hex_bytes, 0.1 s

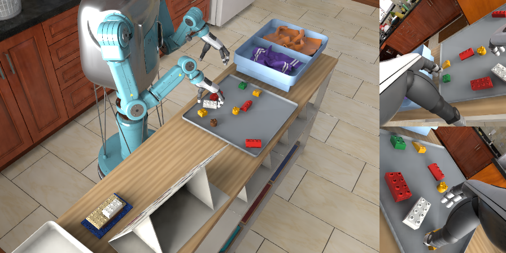R 119 1078 1243, 0 100 -1, 98 0 -20, 76, tips 15 1 124, 21 93 125, 4 93 126. L 135 966 1403, 0 100 0, -98 0 20, 96, tips 15 12 123, 21 -106 124, 4 -106 125. Base. Camera 1915, 2 71 71, 100 -3 0

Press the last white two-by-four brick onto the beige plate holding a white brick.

8728048048038027D933B800800800800800800800800800800800800800800800000800800800800800800800800800800800800
